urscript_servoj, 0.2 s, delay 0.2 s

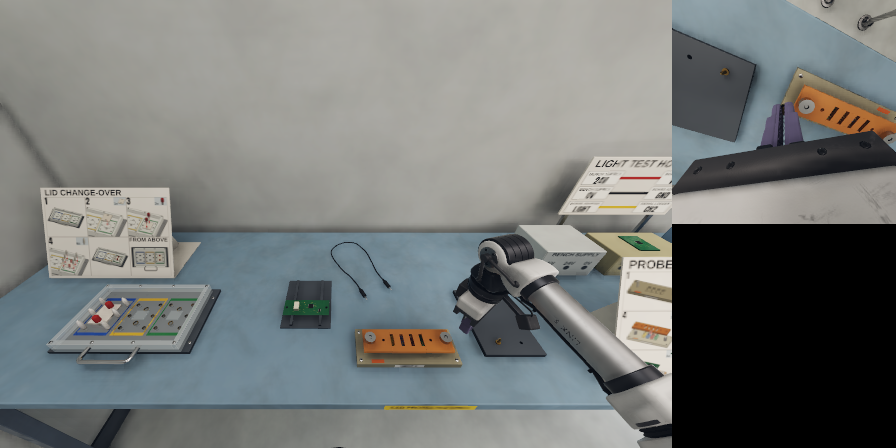R joints 96 88 -83 113 -90 98 -21, 586 -298 98, 0 -1 -100, -60 80 0, 5. Torso joints 681. Base. Camera 258 2 610, 82 2 -57, 2 -100 0
servoj([1.6839, 1.5327, -1.4399, 1.9674, -1.5622, 1.7115, -0.3607])
rq_move(244)
set_torso([0.681])
set_base([0.000, 0.000, 0.0000])

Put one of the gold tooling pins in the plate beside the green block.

servoj([1.6481, 1.5305, -1.4375, 2.1196, -1.5412, 1.7069, -0.5538])
rq_move(254)
